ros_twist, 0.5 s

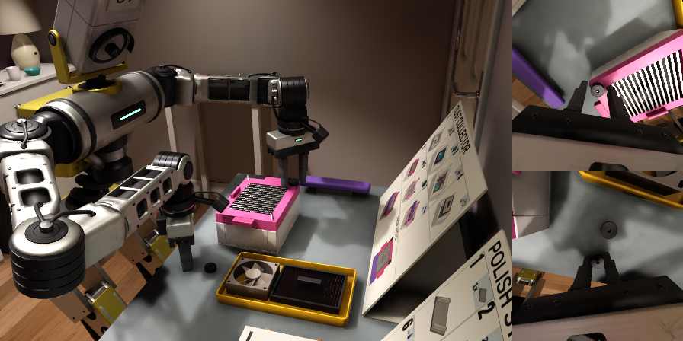R 285 -121 814, 0 0 -100, 50 -86 0, 22. L 438 130 899, -1 0 -100, -68 -73 0, 37. Base. Camera 710 -734 1351, -35 83 -43, 93 36 -6

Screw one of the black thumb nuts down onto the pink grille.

right_twist: {linear: {x: 0.000, y: 0.000, z: 0.000}, angular: {x: 0.00, y: 0.00, z: 0.00}}
right_gripper: {position: 0.018}
left_twist: {linear: {x: 0.001, y: 0.001, z: 0.001}, angular: {x: 0.01, y: 0.00, z: 0.37}}
left_gripper: {position: 0.037}
cmd_vel: {linear: {x: 0.000, y: 0.000}, angular: {z: 0.000}}
